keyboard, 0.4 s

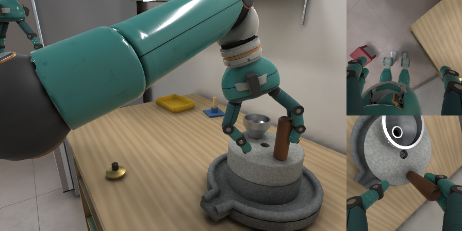R 161 203 379, 35 94 -3, 93 -35 -7, 62, tips 0 -36 146, 12 44 147, -12 42 147. L -482 87 766, 0 100 0, 99 0 -16, 126, tips 0 75 145, 12 -74 147, -12 -74 147. Base. Camera 357, -1 38 93, 100 2 0

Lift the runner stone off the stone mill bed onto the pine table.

R> a28 w28 e28 x17 index 0 -5 0 middle 0 -5 0 B 0 0 -0.1
